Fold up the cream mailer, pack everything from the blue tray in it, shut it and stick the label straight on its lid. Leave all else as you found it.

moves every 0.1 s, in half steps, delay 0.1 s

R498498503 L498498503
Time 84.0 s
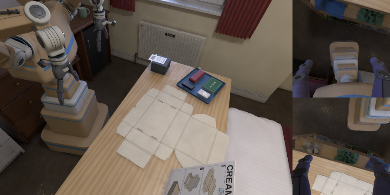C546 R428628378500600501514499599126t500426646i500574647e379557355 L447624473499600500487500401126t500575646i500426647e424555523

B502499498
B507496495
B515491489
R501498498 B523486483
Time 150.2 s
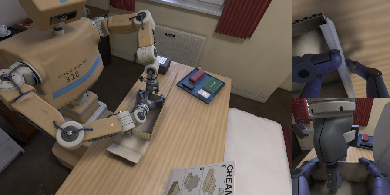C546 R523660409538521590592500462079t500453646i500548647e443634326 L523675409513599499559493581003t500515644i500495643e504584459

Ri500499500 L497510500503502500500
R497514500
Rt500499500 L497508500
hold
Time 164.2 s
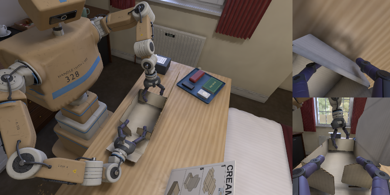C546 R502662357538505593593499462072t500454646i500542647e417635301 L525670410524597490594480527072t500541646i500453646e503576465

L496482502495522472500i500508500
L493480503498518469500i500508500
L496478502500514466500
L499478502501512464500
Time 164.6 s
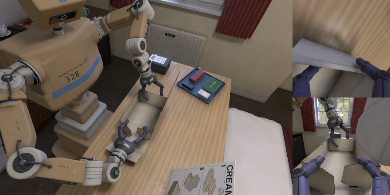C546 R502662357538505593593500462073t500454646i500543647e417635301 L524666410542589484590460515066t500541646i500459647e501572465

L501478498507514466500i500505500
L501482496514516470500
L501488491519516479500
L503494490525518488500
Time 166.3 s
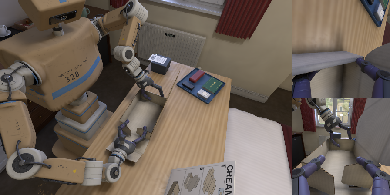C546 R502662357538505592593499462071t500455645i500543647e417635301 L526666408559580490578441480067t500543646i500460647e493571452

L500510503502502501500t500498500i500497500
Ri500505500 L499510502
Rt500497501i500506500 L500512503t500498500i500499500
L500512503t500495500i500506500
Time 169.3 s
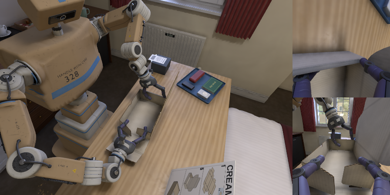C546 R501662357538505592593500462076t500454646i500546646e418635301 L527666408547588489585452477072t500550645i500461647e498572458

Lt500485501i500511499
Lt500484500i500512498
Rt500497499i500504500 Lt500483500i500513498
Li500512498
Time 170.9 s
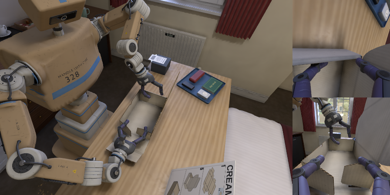C546 R502662357538505592593499462076t500454646i500546647e417635300 L525662408551585487584447485064t500541646i500460646e496569458

Rt500502501i500499500 Li500495500
R497514505t500507500i500490499
R495514507t500517498i500475497
R494514508t500525495i500462492 Li500498500
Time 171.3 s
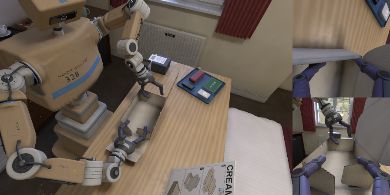C546 R502662357538505592592500462060t500462646i500538646e417635300 L525662408551585487584447485067t500541646i500457646e496569458

R493512507t500517496i500473494
Rt500503500i500494499 Li500500501
Rt500492502i500512504
Rt500489503i500518505
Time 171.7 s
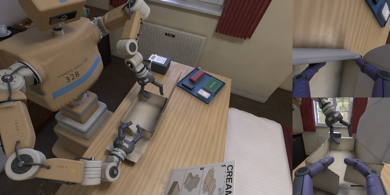C546 R501662357538505592592501462028t500473644i500518643e416636300 L525662408551585487584447485067t500541646i500457647e496569458

Rt500490502i500516503 Li500501500
Rt500491501i500514502
Rt500492501i500514502
Rt500492501i500513502 Li500502500
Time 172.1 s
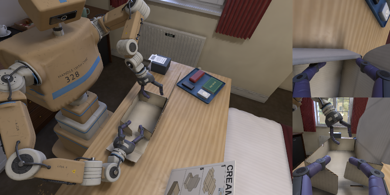C546 R501662357538505593593501462043t500467645i500526645e417635300 L525662408551585487584448485067t500541646i500457647e496569458

Ri500513502
hold
Rt500494500i500511501 Li500503500
Ri500511501
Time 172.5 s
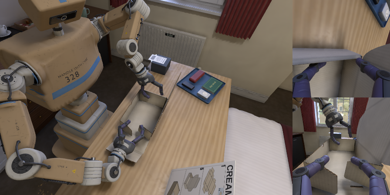C546 R501662357537505593593500463049t500464646i500530646e417635300 L525662408551585487584448485067t500541646i500458647e496569458

hold
Li500503500
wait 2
Li500504499
L500502503
L500510503500500497500
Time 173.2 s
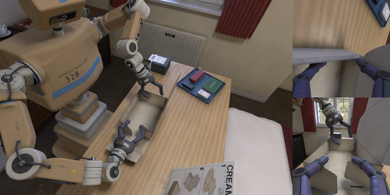C546 R501662357537505593593500463051t500463646i500531646e417635300 L525662408551585487584448485065t500541646i500459647e496569458

L499518504500500493500
L500522507503502490500
L500520507504504488500i500500501
Rt500495500 L500520507507506490500i500498501
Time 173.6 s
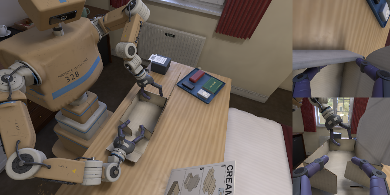C546 R501662357537505593593500463051t500463646i500531646e417635300 L525665408555582487581443485063t500542646i500463646e495571455

L500520507508508496500e496510482
L501520508509508504500i500497501
L503518510512508514500t500495501i500496501
L503516510517508522500t500494501i500495501
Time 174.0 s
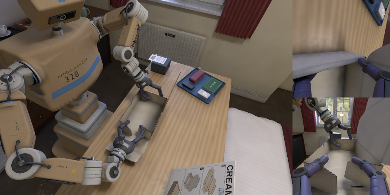C546 R501662357537505593593501463052t500463646i500531646e417635301 L525667409557581489578442478066t500546645i500463646e495572453

L503516510518508527500t500492502i500494501
L504516512516506529500t500490502i500493501
L504516512512502525500t500487502i500494500
L504520512509500519500t500485501
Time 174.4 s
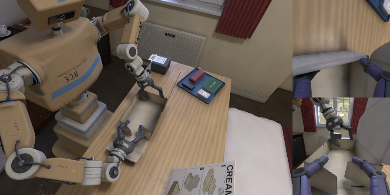C546 R501662357537505593593500463053t500462646i500532646e417635301 L524666409547588493583453470073t500550645i500460648e496571456

Lt500482501
Lt500481501i500496499
Lt500480501i500497499
R502512504 Lt500479500
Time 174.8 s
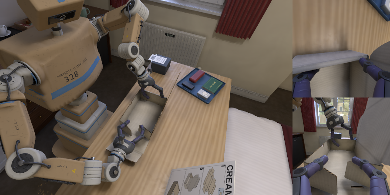C546 R501662357537505593593500463053t500462646i500532646e417635301 L525666409547588493583453470074t500548646i500457647e496571456

R503506507 L501524513506498516500t500478500
R506498509 L499524512t500477499i500499499
R506488512 L499524512506496516500t500476499
R505478513i500507500 Lt500475499i500500499
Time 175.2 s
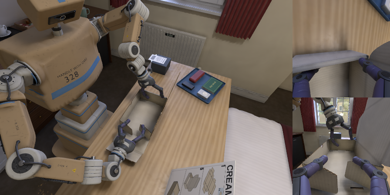C546 R502661359538506592593501462062t500459646i500537647e418635301 L525666409546588493584454471074t500547646i500456646e496571456

R501470508 Lt500474499i500501500
R493466495488500486500e487474481 Lt500473498i500502500
R480462476463498462500i500501500e469444464 L494526508504500515500t500472498
R469460461442496440500i500501500 Lt500472497i500503500
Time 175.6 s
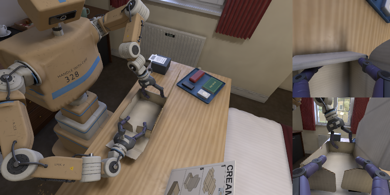C546 R500655357539511591592486463066t500458646i500541647e414630297 L525665409546588494584454471074t500546646i500456646e496571456

R465466456434492434500 Lt500471497i500504500
R466472459431486434500 Lt500470497
R471476465432478440500 Lt500469496i500504500
R474480464430472443500 Lt500468496
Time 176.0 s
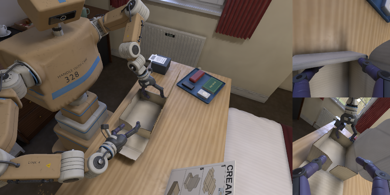C546 R494650348542534584574434490067t500458646i500541647e405615290 L525665409546589494584454471071t500546646i500458646e496571456

R475486465428468446500
R480494466428462449500 Lt500468495
R483496468430456453500e505434506 Li500503501
R486498468434450455500 Lt500468495
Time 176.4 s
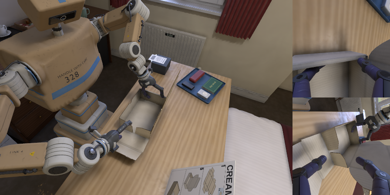C546 R489649340539558571540420544067t500458646i500541647e403601289 L526665409546589494584454471069t500545646i500459646e496571456

R489500467433444460500
R491504467435440464500 Lt500468494
R495506469437436465500 Li500501500
R498508469443432467500
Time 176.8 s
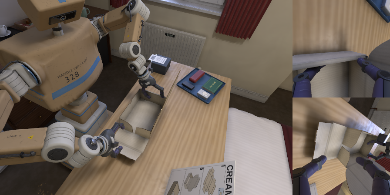C546 R487651332532577555492445583067t500458646i500541647e407590293 L526665409546589494584454471067t500544646i500460647e496571456

R501512467449428469500 Lt500468494
R505518465456424469500e531464525 Lt500468494
R509524463460418469500 Li500500499
R512526462464416472500
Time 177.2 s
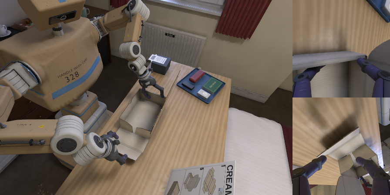C546 R488655324525586544438479576067t500458646i500541647e413583297 L526665409546589494584454471067t500544646i500460647e496571456

R512528462465414473500e548498526 Lt500468494
R511532471472430478500e537514517
R505544486485462487500 Lt500468494
R500542497493488495500
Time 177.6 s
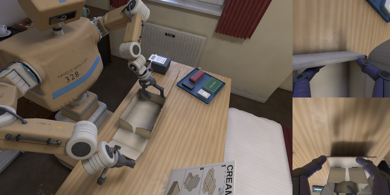C546 R490663317519591538409502540067t500458646i500541647e421584301 L526665409546589493584454471067t500544646i500459646e496571456

R496524502
hold
hold
R500496503 Lt500468493
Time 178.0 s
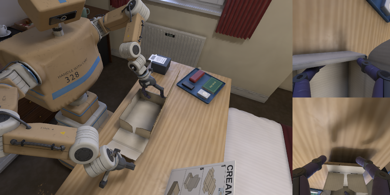C546 R489666317519591537408503540067t500458646i500541647e421586300 L526665409546589493584454471067t500544646i500459646e496571456

R502512504
R507540505503500502500 L487528505i500500501
R510552510505500503500 L485526504t500468494
R511538515508504503500
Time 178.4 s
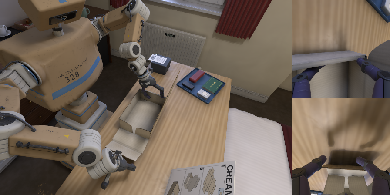C546 R491673318517590539408500540067t500458646i500541647e424590301 L526665408546589494584454471068t500543645i500459647e496571456

R512508525510510503500
R512480535514518505500
R515462545516524512500
R516452546516526519500 Li500500499
